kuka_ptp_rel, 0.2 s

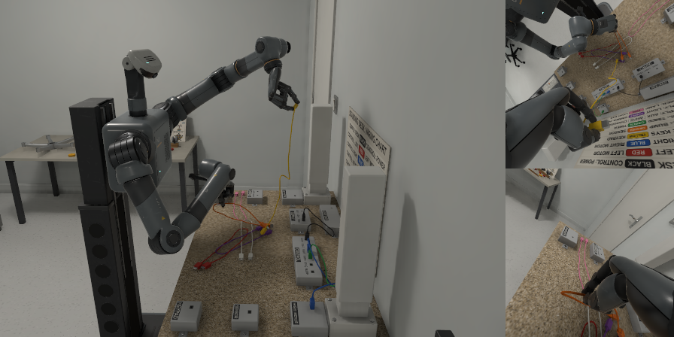R joints 19 17 -46 119 -149 77 173, 329 128 109, 5 2 -100, 37 93 4, 0, tips 16 41 123, 24 49 125, 6 45 64, -14 43 56. L joints 110 53 -71 71 -66 84 58, 600 19 544, 80 -17 -57, 58 41 70, 4, tips 19 -31 124, 25 -58 125, 6 -45 63, -14 -43 56. Torso joints 647. Base. Camera 497 -1399 808, -3 94 -34, 100 3 0

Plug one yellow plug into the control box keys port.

L: PTP_REL {A1 1.05, A2 -1.01, A3 0.18, A4 -1.27, A5 0.35, A6 0.61, A7 1.07}
L: GRIP(0.0)
